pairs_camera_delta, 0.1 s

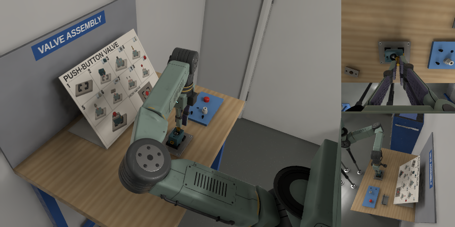R 34 28 963, -3 74 67, 48 -58 66, 6. Base. Camera 1628, 3 -74 -67

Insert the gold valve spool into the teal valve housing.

position x=-1 y=+0 z=-2 grip=-6 | base forward=+0 left=+0 turn_left=+0.0
